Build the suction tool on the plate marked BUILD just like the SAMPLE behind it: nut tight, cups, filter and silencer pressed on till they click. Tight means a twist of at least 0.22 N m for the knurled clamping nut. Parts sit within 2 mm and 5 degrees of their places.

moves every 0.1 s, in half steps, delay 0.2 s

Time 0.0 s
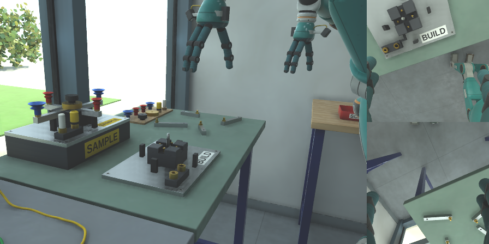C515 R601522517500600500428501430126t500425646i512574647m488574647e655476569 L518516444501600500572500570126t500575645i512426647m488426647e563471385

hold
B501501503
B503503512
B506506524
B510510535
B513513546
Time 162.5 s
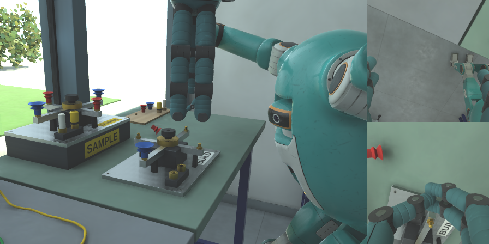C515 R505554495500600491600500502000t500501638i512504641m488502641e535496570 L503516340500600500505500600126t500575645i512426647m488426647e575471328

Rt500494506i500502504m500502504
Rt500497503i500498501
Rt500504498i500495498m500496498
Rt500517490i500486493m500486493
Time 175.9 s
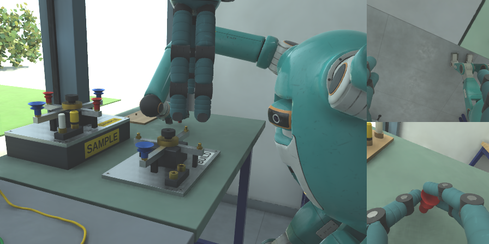C515 R500572539537533587589462476008t500484646i512502645m488516646e510498528 L503516340500600500505500600126t500575645i512426647m488426647e575471329

R500510500
R500510500
R500510500
R500508500
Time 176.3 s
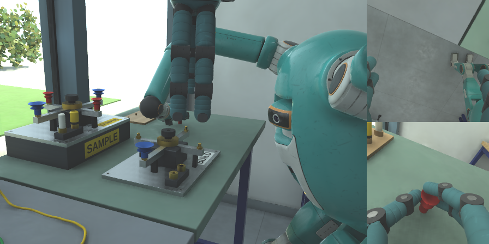C515 R500574539537533587589462476008t500484646i512502645m488516646e510499528 L503516340500600500505500600126t500575645i512426647m488426647e575471329

R500506500
R500506500
hold
R500500500t500505498
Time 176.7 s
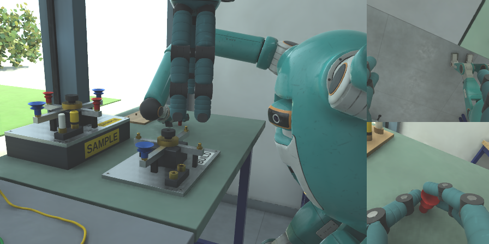C515 R500575539537533587589462476008t500484646i512502645m488516646e509500528 L503516340500600500505500600126t500575645i512426647m488426647e575471328

Ri500499500m500493498
hold
hold
hold
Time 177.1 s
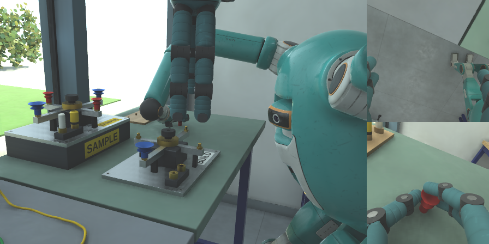C515 R500575539537533587589462476008t500485645i512502645m488516647e509500528 L503516340500600500505500600126t500575645i512426647m488426647e575471328

hold
Rt500504499m500494498
Rt500502499m500497499
Rt500499500i500501500m500501500
Rt500498500i500502500m500502500
Rt500497500i500504500m500503500
Rt500496500i500505500m500504500
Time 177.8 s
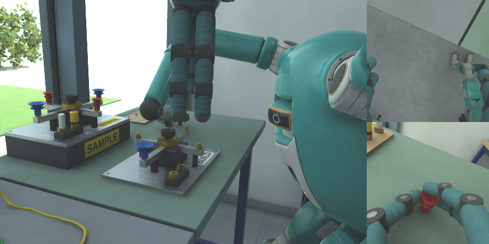C515 R500575539537533587589462476009t500484646i512502645m488517647e509500528 L503516340500600500505500600126t500575645i512426647m488426647e575471328

Rt500490500i500518501m500510500
Rt500487500i500523502m500513500
Rt500490500i500521502m500508500
Ri500513501
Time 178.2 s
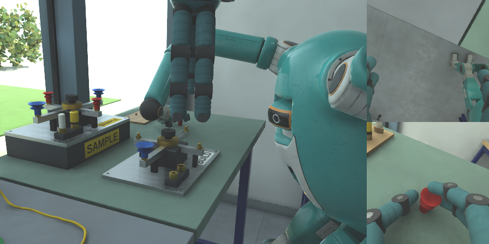C515 R500575539537533587589462476024t500477646i512512645m488523647e509500528 L503516340500600500505500600126t500575645i512426647m488426647e575471329

Ri500506500
hold
hold
hold
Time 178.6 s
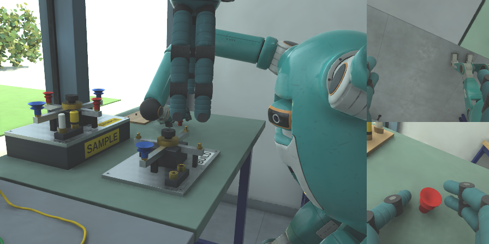C515 R500575539537533587589462476043t500469646i512529647m488530647e509500528 L503516340500600500505500600126t500575645i512426647m488426647e575471329

hold
R498498495
R495496488
R492492480
R489486477
R489480472
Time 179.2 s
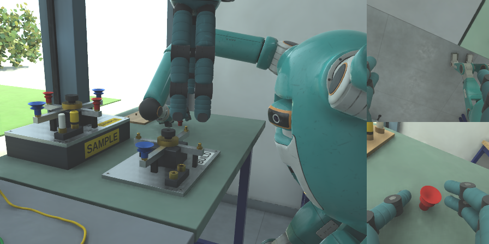C515 R499575537537533587589462476043t500469646i512529647m488530647e509500527 L503516340500600500505500600126t500575645i512426647m488426647e575471329

R489478470
R490484479
hold
R500500500
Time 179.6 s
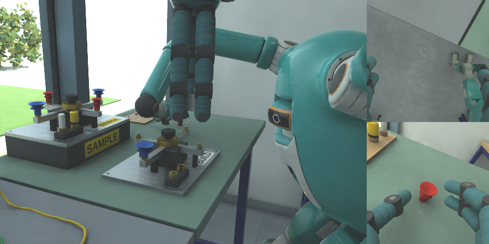C515 R497571532537533587589462476043t500469646i512529647m488530647e509499524 L503516340500600500505500600126t500575645i512426647m488426647e575471329

R500500500
hold
R500490500491502504500
R500476500481506511500
R501470503471512517500
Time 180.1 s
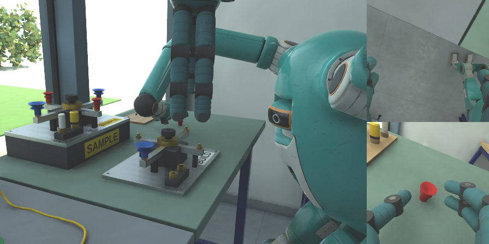C515 R496570531537533587589462476043t500469646i512529647m488530647e508499523 L503516340500600500505500600126t500575645i512426647m488426647e575471329

R500472504466514523500e532446561
R501476507462516526500e541446570
R504478506460516525500
R504480511462516526500
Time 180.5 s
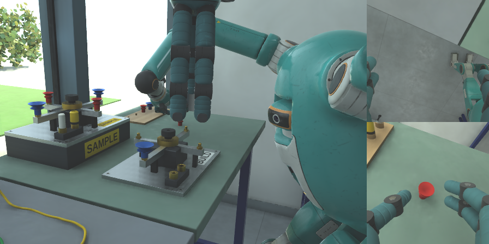C515 R496565531537556574592470477043t500469646i512529647m488530647e513490533 L503516340500600500505500600126t500575645i512426647m488426647e575471328

R506484514462514526500
R507490517462516526500
R508494520464516527500
R510498521464516527500
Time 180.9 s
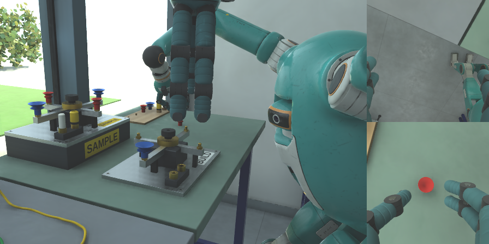C515 R497562533531581550594480473043t500469646i512529647m488530647e524482550 L503516340500600500505500600126t500575645i512426647m488426647e575471329

R510500521463516528500
R510504521463516528500e587512576
R510508521465514529500
R509514518469512525500
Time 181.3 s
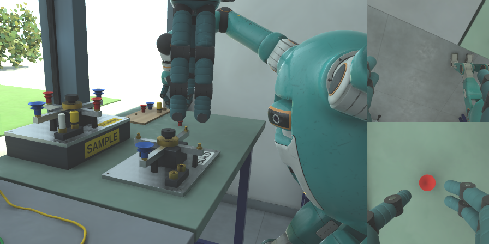C515 R499562537517596523594492466043t500469646i512529647m488530647e541482569 L503516340500600500505500600126t500575645i512426647m488426647e575471328

R507520513477510520500
R503516508485508512500
R501506503
hold
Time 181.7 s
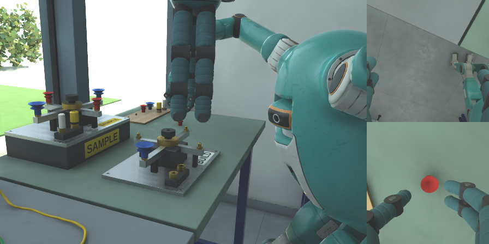C515 R500565540501600501591500459043t500469646i512529647m488530647e557487581 L503516340500600500505500600126t500575645i512426647m488426647e575471328

hold
R502524501t500503500i500498500m500497500
R502546501t500504499i500497499m500497499
R502550501t500502500i500498500m500498500
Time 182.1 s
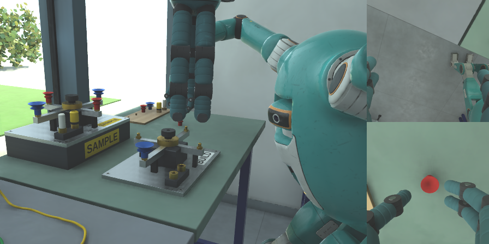C515 R500566540500600500591500458043t500469646i512529647m488530647e559488582 L503516340500600500505500600126t500575645i512426647m488426647e575471328

R500540500
R500522500
R500508500
hold
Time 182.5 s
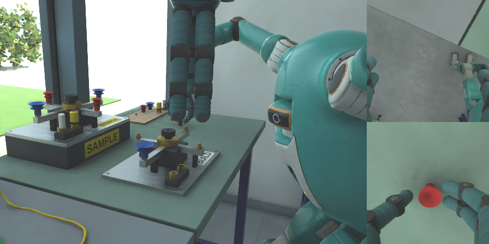C515 R501575540500600500591500458038t500472645i512527646m488527647e557490582 L503516340500600500505500600126t500575645i512426647m488426647e575471328

Rt500504500i500496500m500495500
Rt500505500i500495500
Rt500505500i500495500m500494500
Rt500505500i500495500m500494500
Rt500505500i500495500m500494500
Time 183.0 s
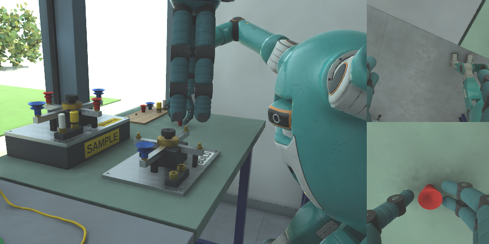C515 R501576540500600500591500458033t500474646i512525647m488524647e557490582 L503516340500600500505500600126t500575645i512426647m488426647e575471328

Rt500505500i500495500m500494500
Rt500505500i500495500m500494500
Rt500505500i500495500m500494500
Rt500503500i500495500m500494500
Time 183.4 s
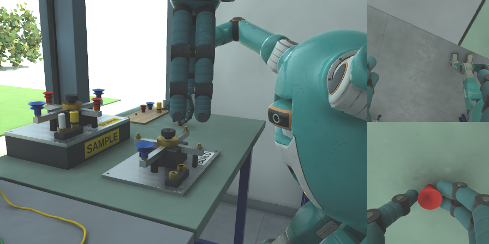C515 R501576540500600500591500458023t500479646i512520647m488519647e557490582 L503516340500600500505500600126t500575645i512426647m488426647e575471328

Rt500506498i500496499m500495498
R500500500t500518491i500487494m500486493
Rt500529483i500478489m500478488
R500498500t500532481i500476487m500476487
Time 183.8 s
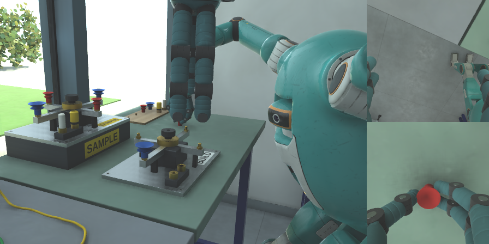C515 R501576540500600500591500458016t500482646i512516647m488515648e557490582 L503516340500600500505500600126t500575645i512426647m488426647e575471328

R500490500t500530483i500476489m500477489
R500478500t500528484
R500466500t500526486i500476489
R501462498t500525486m500478489
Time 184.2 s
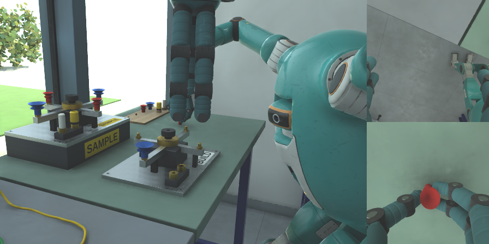C515 R501575540500600500591500458008t500488643i512514645m488511645e557490582 L503516340500600500505500600126t500575645i512426647m488426647e575471328

R501476498
R500492500
hold
hold
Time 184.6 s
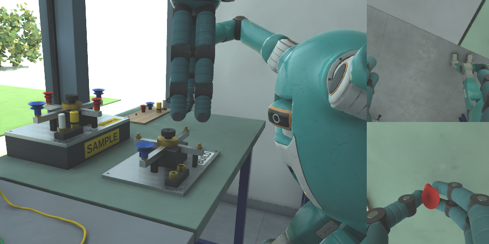C515 R501569540500600500591500458006t500489643i512513646m488511645e559489582 L503516340500600500505500600126t500575645i512426647m488426647e575471328

R502484483
R506470462500504500500e488480487
R508468437501508498500
R509472415501508498500
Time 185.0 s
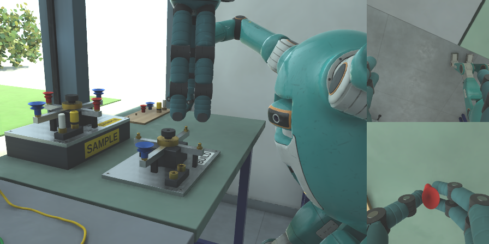C515 R501566537500600500591500458006t500489643i512513646m488511645e559489582 L503516340500600500505500600126t500575645i512426647m488426647e575471328

R512478396499510497500
R512478383499512497500e433464441
R513480377499514497500e431458429
R515480378499514497500e433462424
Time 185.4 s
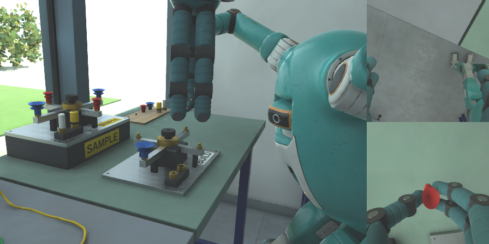C515 R503561518501600500587499451006t500489643i512513646m488511645e550483576 L503516340500600500505500600126t500575645i512426647m488426647e575471328

R515480378499514497500e437464416
R514480379497516496500t500524487i500476488e442468410
R515482378497516496500e448472404
R514480379497514496500e456474401
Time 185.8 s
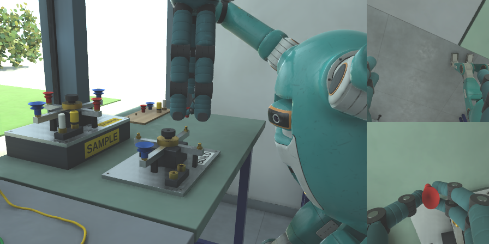C515 R506556492503600501582498442006t500489643i512513646m488511645e536474559 L503516340500600500505500600126t500575645i512426647m488426647e575471329

R514480379499514497500e462478398
R514480379499514497500e468482394
R515482378497514496500e476488393
R514484379497512496500e484492395
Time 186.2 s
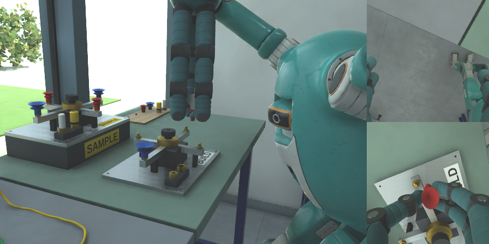C515 R509552466505600500574496433006t500489643i512513646m488511645e525468537 L503516340500600500505500600126t500575645i512426647m488426647e575471329

R514492393498510499500e488500404
R511502407498508499500e492504418
R507518438498506499500
R503532468498504499500
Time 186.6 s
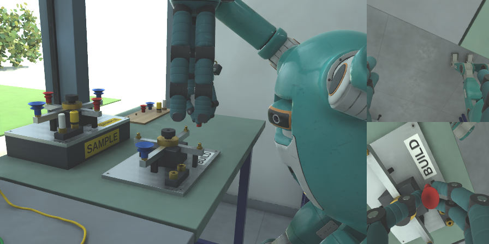C515 R512550441507600499568495427006t500489643i512513646m488511645e521467514 L503516340501600500505500600126t500575645i512426647m488426647e575471329

R501524489
hold
R500500500
hold
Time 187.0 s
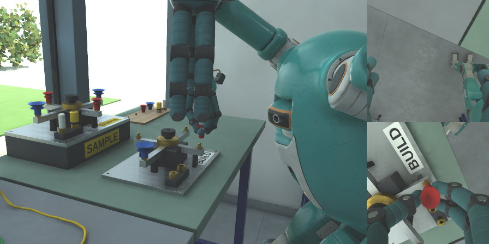C515 R513554435507600498567494426007t500488643i512513646m488511645e520469505 L503516340500600500505500600126t500575645i512426647m488426647e575471329

Ri500475487m500479490
R497504501501500503500
R496508500503500504500
R496512498503500504500
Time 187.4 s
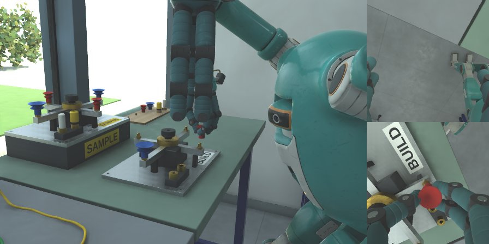C515 R513554434507600498567494426008t500487644i512514646m488511645e520469505 L503516340500600500505500600126t500575645i512426647m488426647e575471329

R498512499
R500512500
R500512500
R500512500t500527485i500472485
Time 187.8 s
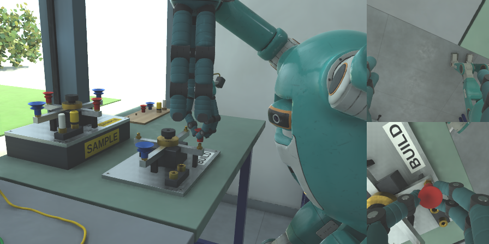C515 R512557434505600499567496426010t500487644i512515646m488511646e519470504 L503516340500600500505500600126t500575645i512426647m488426647e575471329

R500512500
R500512500
R500512500
R500510500
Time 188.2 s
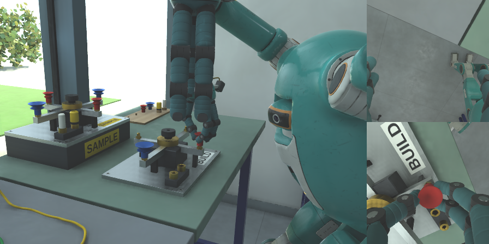C515 R512559434505600499567496426011t500486644i512516646m488511646e519471503 L503516340500600500505500600126t500575645i512426647m488426647e575471329

R500500500
hold
hold
hold
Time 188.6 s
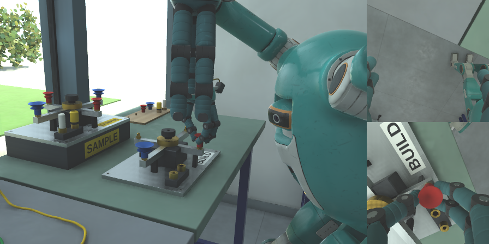C515 R512560434505600499567496426011t500486645i512516646m488511646e518472503 L503516340500600500505500600126t500575645i512426647m488426647e575471329

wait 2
R499508502
R501516503503502499500m500480490
R501522503
R501528503
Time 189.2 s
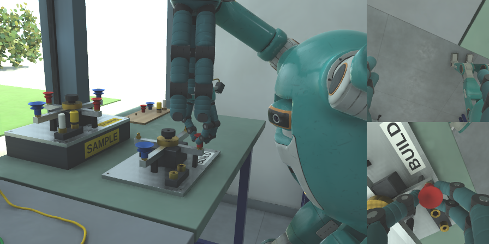C515 R512560434505600499567496426011t500486644i512516646m488511646e518472503 L503516340500600500505500600126t500575645i512426647m488426647e575471329

Rt500529483i500475489m500478489
R501524503
hold
Rt500523486i500476489m500487494
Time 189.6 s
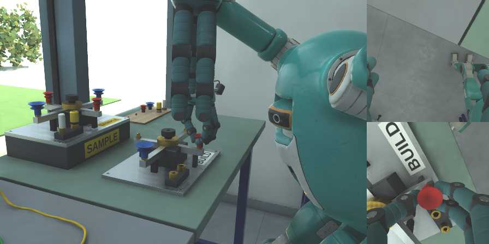C515 R512561434505600499566496425011t500485645i512516646m488510644e518472503 L503516340500600500505500600126t500575645i512426647m488426647e575471328

Ri500477489m500487493
hold
hold
R504492497
